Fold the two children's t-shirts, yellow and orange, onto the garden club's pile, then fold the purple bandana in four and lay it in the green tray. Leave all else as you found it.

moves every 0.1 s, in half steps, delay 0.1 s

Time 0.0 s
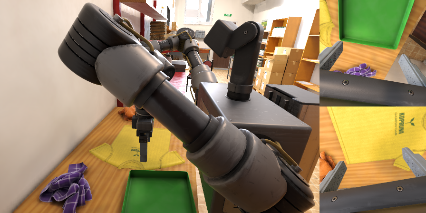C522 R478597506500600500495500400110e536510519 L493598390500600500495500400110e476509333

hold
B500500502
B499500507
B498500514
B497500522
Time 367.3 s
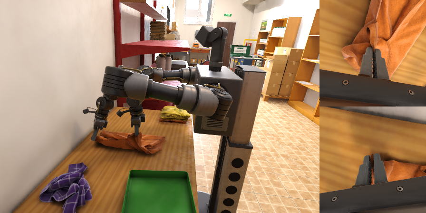C522 R414647484468593480472511595007e483564535 L477634482501599515495485599004e466544414

R505514520497518496500 L506540554512468498500
R504516516497516496500 L504546546510472497500
R504518514499514496500 L505550538508476497500
R504520512499510496500 L504550528506482497500
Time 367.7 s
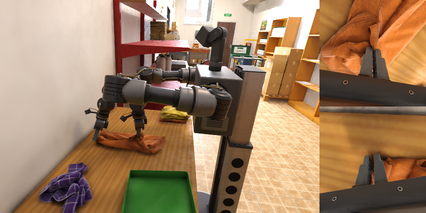C522 R415649488468593482483513598007e482566538 L478643492499598521475479594004e464553421

R501518508500508498500 L503544520506486497500
R501514506 L500534512504490499500
R503508504498504500500 L499524506504494499500e501516504
R502504502 Le500504502
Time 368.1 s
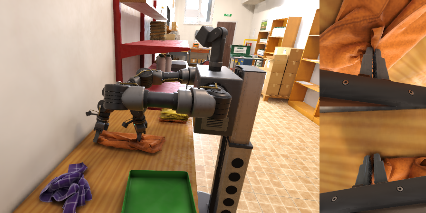C522 R415653489469594484488513598007e482568538 L478650495498597524466477591004e464562424

L500504502
hold
hold
hold
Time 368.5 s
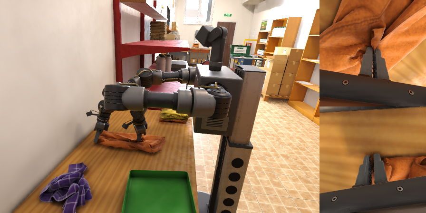C522 R415653489469593483489514598007e482569539 L478652496498597525466476591004e464562424

hold
R499500496
R496500488 L500500502
R495502480
R497504476 L501502504
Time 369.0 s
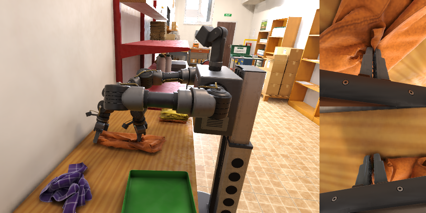C522 R415653488469593483489514598007e482569537 L478652496498597525466476591004e464562424

R497504476 L503502504
R499504482502498500519 L503502504500500500522
R501502490
R499500496500500500500
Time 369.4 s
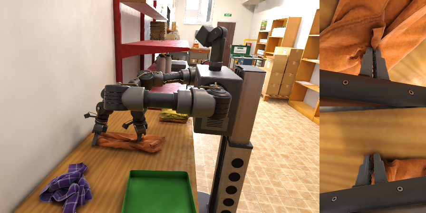C522 R414654484469594484488513598007e484570531 L478652496498597525466476591004e464562424

hold
R500500500
hold
hold
hold
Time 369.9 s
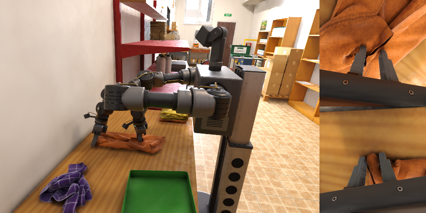C522 R414654484469594483489514598026e484571530 L478652496498597525466476591026e464563424

R500496500 L500498500500500500504
R500484502500502500500 L500486502
R501466504498504500500 L502472502
R503446510496512499500 L502452500
R507434519494522497500 L502442498498498500500
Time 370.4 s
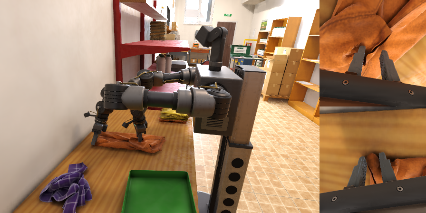C522 R414651484469594483490514598026e483569531 L478650497498597525466476591030e464561424

R508444529489530495500 L497448492500496498500
R509460537487532494506 L492462487500494498500
R508474541487534492500 L487474480500492498500
R506478542487534492500 L485480478500490498500
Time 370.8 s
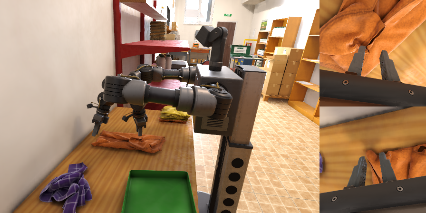C522 R416641489468593483508520598028e482562541 L478640495498597525463476590030e464553422

R508484543487536494500 L485484476500490498500
R512490545487536494500 L485486476500490498500
R512494543487534494500 L485490476499490496500
R510496543487534492508 L482490472499488496500
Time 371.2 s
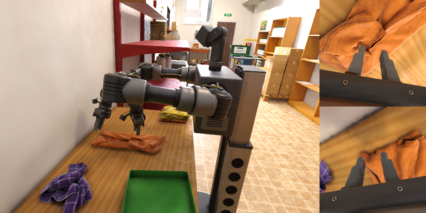C522 R417637497468593482532528591032e481561553 L475636491498597525457477587030e465551417

R512498541487534492500 L480492471502488498500
R511500539487536492500 L479492467502486498500
R511500537487536492500 L477494463500484498500
R511502537488534490500 L474496459500484498500
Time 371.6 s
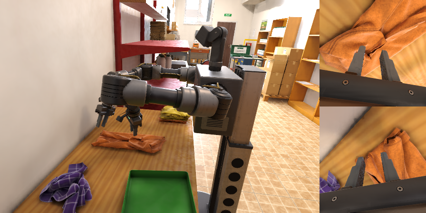C522 R420637506469593481553534578032e482563563 L471635485498597525450477583030e466551409

R511502539488534490500 L474496457500482498500e509492452
R511504539488534490500 L474496455502482498500
R511504539486534490500 L471494454502480498500
R511506539488534490500 L471496454502480498500
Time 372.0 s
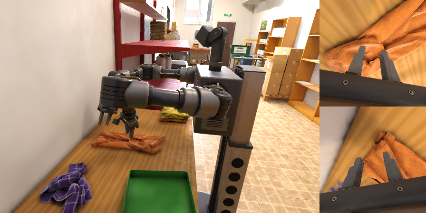C522 R422637513470594481572535560040e483566571 L466634477496597525440478577030e467550401

R511504535488530490500 L472498456500480500500
R510504527491526491500e506500525 L476498461500482500500
R509502521493520493500e505498520 L481498468500486500500
R506500513495512495500 L487498478502492500500
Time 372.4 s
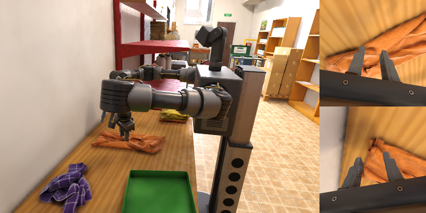C522 R424638520472594480585534540040e485568577 L460633468494597525430478568030e470550392

R503498506497506496500
L499502496500498500500
hold
hold
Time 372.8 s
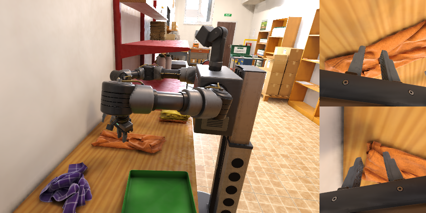C522 R424638522474594479588532534040e485567579 L459633465493596526427477565030e471550389

hold
R500500500500504500500 L492498503500496498500
R498502498498508498500 L481498507501490496500
R496502499495516495500 L465502513501482496500
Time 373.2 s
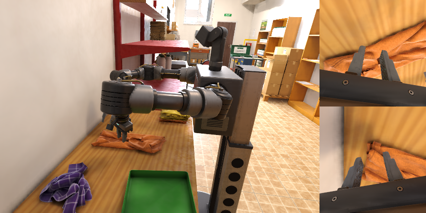C522 R424638522473594480589532533040e485567578 L458633465493596525426478563030e471550389

R495502497493522493500 L454504517503474494506
R495504495493526491500 L445506522503468494500
R495506493493528491500 L441508522505466491500
R493506493491532491500 L441510524505464491500
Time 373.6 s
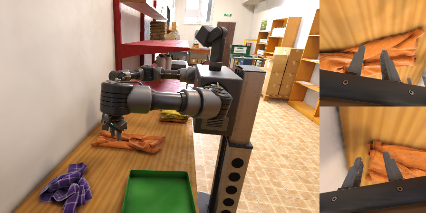C522 R423639521475595479594529518040e484569577 L449634469493596526415481549036e469552393

R493508495490532489506 L442510520505464491505e490508532
R495510495492532489500 L445510522503464494500
R495510495492532489500 L445510522503464494500
R493508495492534489500 L447512524505464493500
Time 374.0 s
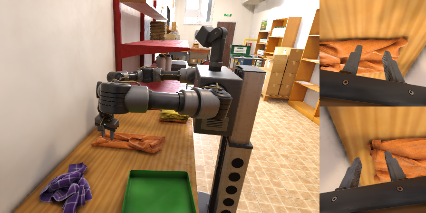C522 R422640520477595479597522496046e484571573 L437636473492596527405485526041e467554399

R493510495492534489506 L448514521505466491505
R493512493492534489500 L452518521505466491500
R493516493492534489500 L455522523505466491506
R493518495492534489500 L456526520505466493500
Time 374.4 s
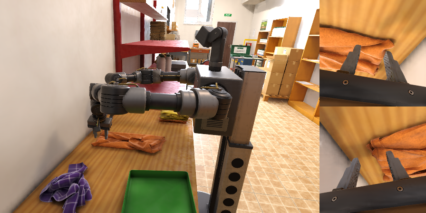C522 R421643519480596479595514472052e483572569 L427639477492596528400491503051e465558407

R495520495492534489500 L457528522505466493500
R494520497492534489500 L460532520503466494500
R494520497493532491500 L462534517503468494500
R494518497495528491500 L468532517503474494500
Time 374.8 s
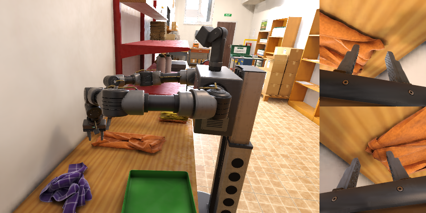C522 R419646517482596478587505450052e482575565 L419645481491595528402497479052e464564415

R496516499497522492500 L474526514503480495500
R497514496497514496500 L485522508502488498500
R500518500 L494518503
R500518500 L500518500500498500500
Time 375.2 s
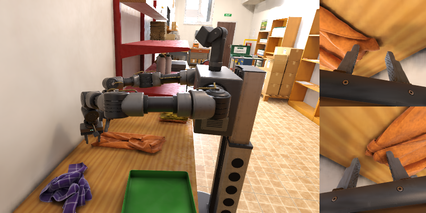C522 R419650517483596478579500439052e482577561 L414650484490595529405500468052e464568421

R500520500 L500518500
R500520500 L500520500
R500520500 L500518500
R500516500 L502516502
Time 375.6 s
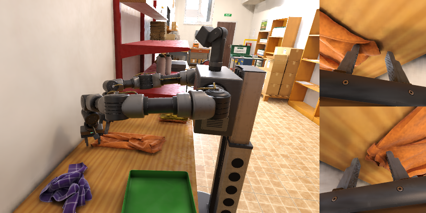C522 R419654517483596478579500439052e483579561 L414654484490595529406500467052e464571422

R500514500 L502512502
hold
hold
hold
R502512500502500500494 L500508500500500500494
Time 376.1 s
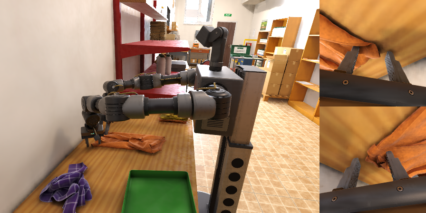C522 R419654517483596477579500439052e483580560 L415655484490595529405500467052e464572422

R502512500502500500487 L502510500500500500488
R504512499
R500512502502500500493 L500510500498500500490
R500512502 L500510500498500500490
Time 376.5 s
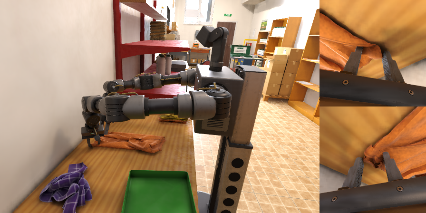C522 R419654516484596477579499439034e483580560 L415655484490595530405501467033e464572422

R498512502502500500490 L500510500498500500493
R500512502502500500490
R500512502502500502493 L500510498500500500493
R500512502
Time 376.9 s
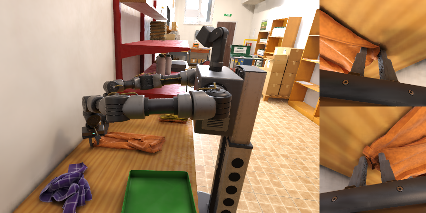C522 R420654516484596477579499439019e483580561 L416655484490595529405501467018e464572422

R500512500502500500492 L500510498498500500493
L500510498498500500500
R498512500500500500495 L500510498498500500495
R500512500500500500500 L502510500
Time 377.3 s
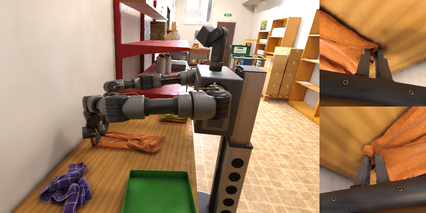C522 R420654516483596478579500439008e483581561 L416655484490595530405500468007e464572421

L504510499
R502514500 L504510499
L504510499
hold
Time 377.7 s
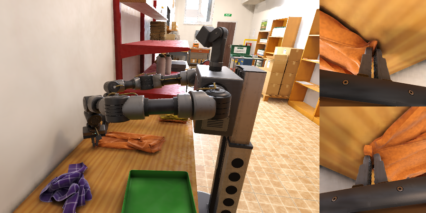C522 R420654516483596477579500439007e483581562 L417655484490595529405500467006e464572421

hold
hold
R504502501502498498500 L500500498
R506490503502496498500 L502488498500504498500
R509470507502494500500 L503466495500506498490e499468492
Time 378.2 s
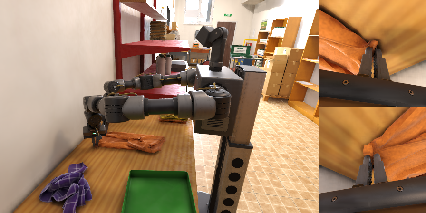C522 R421654516484596478580500440007e483581562 L417655484490595529405500468006e464572421

R513448508500490500500e498462527 L509444495498510500500
R521430507500488498500e498442529 L518428496498510500500
R529426504501488496500e499432524 L525426494497512496500
R536430499501488496500e500434526 L531430494499510494500
